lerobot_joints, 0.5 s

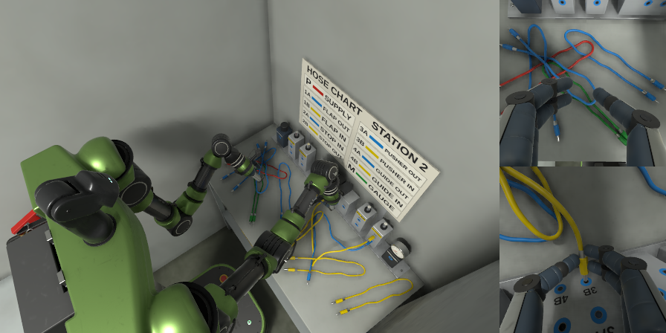R joints -22 43 54 -26 -104 -70, 680 -4 53, 6 24 -97, 3 97 24, 5, tips 0 -12 144, 12 9 146, -12 12 146. L joints 12 2 127 47 -108 86, 514 224 142, 47 0 -88, -8 -100 -4, 25, tips 0 21 145, 12 -21 147, -12 -21 147. Torso joints 607. Base. Camera 212 -380 1277, 22 48 -85, 83 -54 -10
{"right_j1.pos": -21.6, "right_j2.pos": 43.4, "right_j3.pos": 54.0, "right_j4.pos": -25.9, "right_j5.pos": -104.3, "right_j6.pos": -70.1, "right_grip.pos": 4, "right_thumb_x.pos": 0.0, "right_thumb_y.pos": -11.8, "right_thumb_z.pos": 144.1, "right_index_x.pos": 11.5, "right_index_y.pos": 9.3, "right_index_z.pos": 146.2, "right_middle_x.pos": -11.5, "right_middle_y.pos": 12.0, "right_middle_z.pos": 146.1, "left_j1.pos": 12.4, "left_j2.pos": 1.9, "left_j3.pos": 127.4, "left_j4.pos": 46.8, "left_j5.pos": -108.3, "left_j6.pos": 86.3, "left_grip.pos": 20, "left_thumb_x.pos": 0.0, "left_thumb_y.pos": 21.5, "left_thumb_z.pos": 145.2, "left_index_x.pos": 11.5, "left_index_y.pos": -20.7, "left_index_z.pos": 146.5, "left_middle_x.pos": -11.5, "left_middle_y.pos": -20.7, "left_middle_z.pos": 146.5, "t1.pos": 606.7, "forward.pos": 0.0, "left.pos": 0.0, "turn_left.pos": 0.0}

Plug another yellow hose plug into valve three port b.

{"right_j1.pos": -21.4, "right_j2.pos": 45.2, "right_j3.pos": 50.7, "right_j4.pos": -25.7, "right_j5.pos": -102.9, "right_j6.pos": -69.6, "right_grip.pos": 0, "right_thumb_x.pos": 0.0, "right_thumb_y.pos": 8.2, "right_thumb_z.pos": 133.9, "right_index_x.pos": 11.5, "right_index_y.pos": -7.0, "right_index_z.pos": 138.1, "right_middle_x.pos": -11.5, "right_middle_y.pos": -4.5, "right_middle_z.pos": 138.7, "left_j1.pos": 12.4, "left_j2.pos": 2.0, "left_j3.pos": 127.4, "left_j4.pos": 46.8, "left_j5.pos": -108.3, "left_j6.pos": 86.3, "left_grip.pos": 20, "left_thumb_x.pos": 0.0, "left_thumb_y.pos": 22.0, "left_thumb_z.pos": 145.3, "left_index_x.pos": 11.5, "left_index_y.pos": -21.4, "left_index_z.pos": 146.6, "left_middle_x.pos": -11.5, "left_middle_y.pos": -21.4, "left_middle_z.pos": 146.6, "t1.pos": 606.8, "forward.pos": 0.2, "left.pos": 0.0, "turn_left.pos": 0.0}
